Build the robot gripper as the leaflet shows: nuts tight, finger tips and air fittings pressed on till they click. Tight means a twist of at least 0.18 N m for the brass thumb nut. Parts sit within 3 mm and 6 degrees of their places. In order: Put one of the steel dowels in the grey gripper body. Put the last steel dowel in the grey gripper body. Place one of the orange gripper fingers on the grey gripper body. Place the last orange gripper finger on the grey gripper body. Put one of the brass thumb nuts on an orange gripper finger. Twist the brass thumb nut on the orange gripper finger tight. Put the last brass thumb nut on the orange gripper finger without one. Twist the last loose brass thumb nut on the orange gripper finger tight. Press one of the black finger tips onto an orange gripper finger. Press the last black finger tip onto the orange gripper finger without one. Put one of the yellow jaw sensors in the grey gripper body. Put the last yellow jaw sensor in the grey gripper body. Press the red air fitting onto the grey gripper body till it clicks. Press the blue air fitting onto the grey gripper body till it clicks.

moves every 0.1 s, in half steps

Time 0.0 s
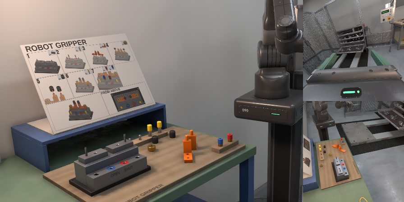C514 R665537529586507450450517415110e621450602

R499500502
B500502498
B501506494
B502511488
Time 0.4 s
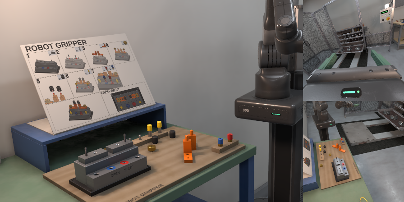C514 R665537528586507449449517416110e621450602

B503517481
B505523474
B506529468
R501500498 B507534463
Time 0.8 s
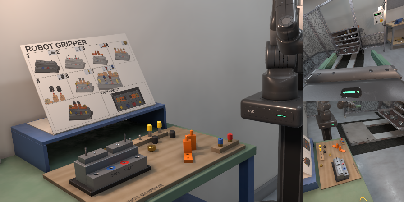C514 R662537517581507442442517421110e624450595

B508538458
B509543452
B511548447
B512552443
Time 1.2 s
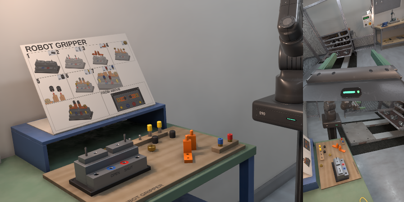C514 R655537498571507430430517430110e629450582

B513555439
B513558435
B514561431
B515564428
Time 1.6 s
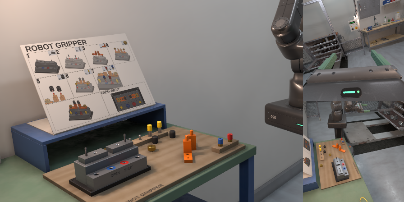C514 R637537477555506417418518446110e633450564

B517568424
B516569425
B517569424
B518569422
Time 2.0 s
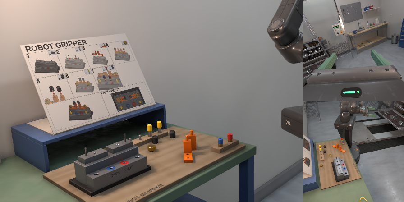C514 R619537453534507406407517467110e634450540

B518569422
B517570423
B517569423
B517568423
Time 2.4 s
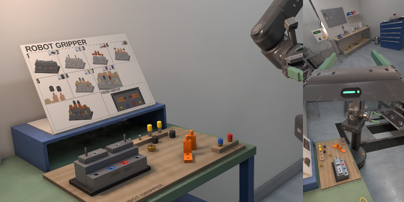C514 R590538434511508401402518490110e627450518

B516568423
B515565428
B514562431
B514559434
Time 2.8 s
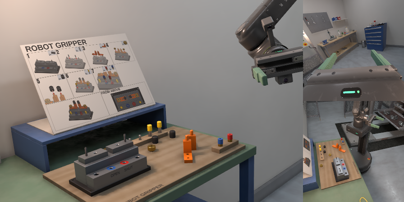C514 R567537428489507401402517512110e618449499

B513555438
B513553441
B512549445
B510545450
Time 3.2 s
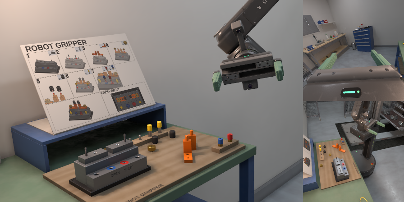C514 R542537424471507404406517529110e605450485

B509540456
B508535461
B506530467
B504525473
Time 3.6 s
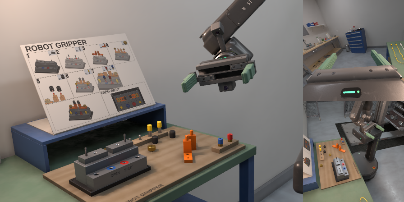C514 R527537424461507408410517540110e596450478

B503519479
B503513484
B502508491
hold
